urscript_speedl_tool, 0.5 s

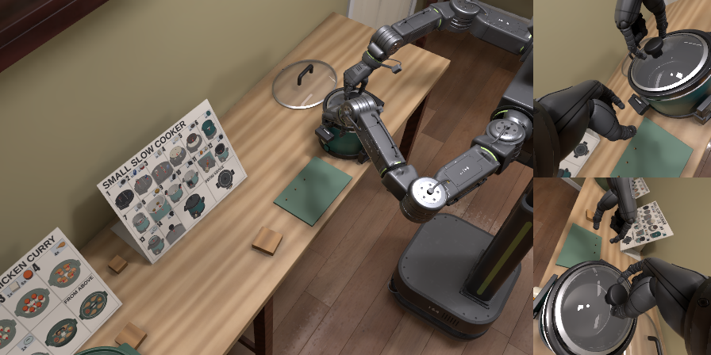R 270 1190 1219, 0 100 1, -91 0 -42, 25, tips 6 14 105, 19 65 105, 5 37 58, -8 33 53, -18 33 48. L 206 1200 1087, 1 100 1, 49 0 -87, 22, tips 13 -15 105, 13 -63 105, 5 -36 62, -8 -34 55, -18 -33 50. Base. Camera 1399, 0 80 60, 100 0 0

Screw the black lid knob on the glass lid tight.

speedl(in_tool([0.000, 0.000, 0.000, 0.00, 0.00, 0.00]), a=5) # right
rq_move(255) # right
set_thumb([0.016, 0.043, -0.005]) # right
set_index([-0.011, -0.044, -0.009]) # right
set_middle([0.000, 0.000, 0.000]) # right
set_ring([0.000, 0.000, 0.000]) # right
set_little([0.000, 0.000, 0.000]) # right
speedl(in_tool([0.000, 0.000, 0.000, 0.00, 0.00, 0.00]), a=5) # left
rq_move(185) # left
set_thumb([0.000, 0.000, 0.000]) # left
set_index([0.000, 0.000, 0.000]) # left
set_middle([0.000, 0.000, 0.000]) # left
set_ring([0.000, 0.000, 0.000]) # left
set_little([0.000, 0.000, 0.000]) # left
set_base([0.000, 0.000, 0.000])
